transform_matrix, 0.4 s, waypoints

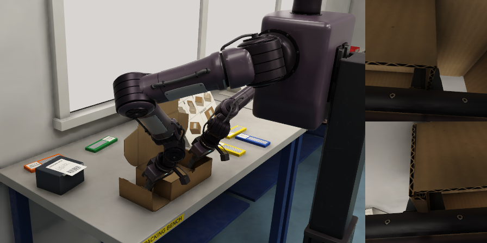R 439 -140 23, 51 -5 -86, 9 100 0, 9. L 468 94 19, 50 -5 -86, 10 99 0, 3. Base. Camera -269 1089 737, 49 -79 -36, -84 -54 4
right matrix: -0.855 0.092 0.511 0.439 0.078 0.996 -0.049 -0.140 -0.513 -0.003 -0.858 0.023; gripper: 0.009
left matrix: -0.859 0.100 0.502 0.468 0.088 0.995 -0.048 0.094 -0.504 0.003 -0.863 0.019; gripper: 0.003
base: 0.000 0.000 0.000

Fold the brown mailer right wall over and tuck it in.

right matrix: -0.846 0.092 0.526 0.440 0.077 0.996 -0.050 -0.137 -0.528 -0.002 -0.849 0.007; gripper: 0.028
left matrix: -0.850 0.109 0.516 0.467 0.095 0.994 -0.053 0.095 -0.518 0.004 -0.855 0.011; gripper: 0.035
